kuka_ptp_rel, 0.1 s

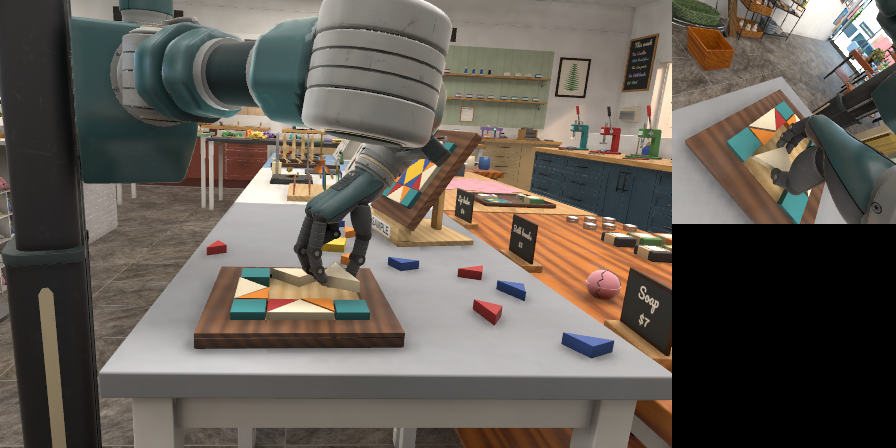R joints 88 74 -97 130 115 -103 -121, 263 -251 58, 0 0 -100, -100 2 0, 30, tips 14 24 124, 24 69 126, 6 69 125, -10 43 56, -22 42 51. Torso joints 661. Base. Camera -3 -810 261, 42 88 -22, 91 -42 5

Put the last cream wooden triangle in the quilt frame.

PTP_REL {A1 -0.95, A2 -0.13, A3 -0.44, A4 -0.28, A5 -1.14, A6 0.78, A7 -0.47}
GRIP(15.3)
